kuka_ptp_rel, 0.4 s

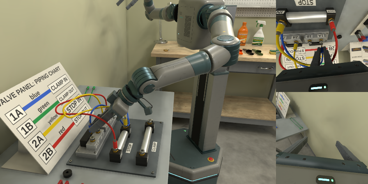R joints 7 81 51 138 -83 94 24, 423 -434 483, 76 14 -64, 30 -94 16, 128. L joints 69 61 -77 59 -71 40 144, 794 583 116, 66 -24 -71, 35 94 0, 13. Torso joints 788. Base. Camera 839 1251 549, -28 -87 -41, -95 30 0

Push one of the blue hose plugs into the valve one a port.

L: PTP_REL {A1 0.04, A2 -0.06, A3 -0.10, A4 0.16, A5 -0.20, A6 -0.12, A7 0.31}
L: GRIP(0.5)
